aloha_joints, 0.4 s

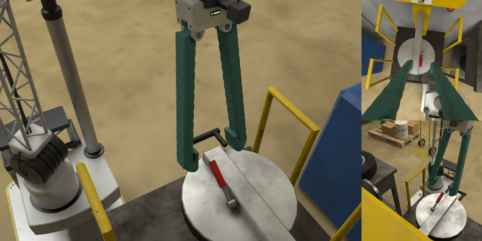R joints -39 2 81 -8 88 39, 588 359 1219, 21 0 -98, 0 -100 0, 86. Torso joints 180. Camera 927 99 1751, -60 33 -73, 48 88 0
[-0.683, 0.030, 1.409, -0.134, 1.541, 0.677, 0.45, 0.180]

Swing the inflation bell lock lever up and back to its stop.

[-0.683, 0.025, 1.512, -0.132, 1.438, 0.683, 0.19, 0.180]
